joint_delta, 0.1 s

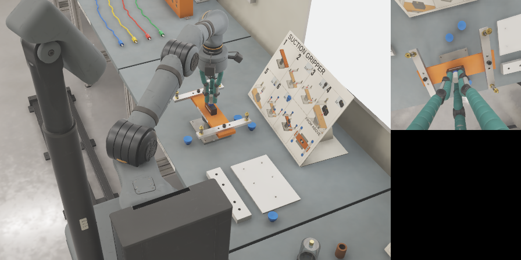R joints 7 43 66 37 -28 92 166, 547 -409 151, 0 0 -100, -89 -45 0, 16. Torso joints 849. Base. Camera -695 229 1273, 67 -31 -67, -42 -91 0

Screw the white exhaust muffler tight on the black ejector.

R497503504499502496507484
